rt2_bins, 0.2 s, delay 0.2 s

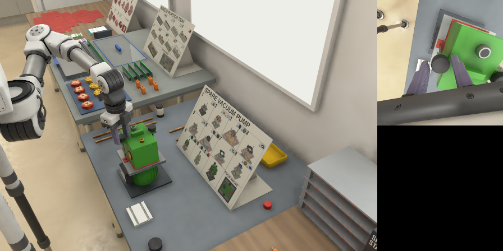R 517 -18 230, 0 0 -100, 86 51 0, 39. Base. Camera 312 -935 953, 36 71 -60, 88 -48 -3

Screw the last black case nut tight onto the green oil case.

0 128 128 128 128 128 209 165 128 128 128
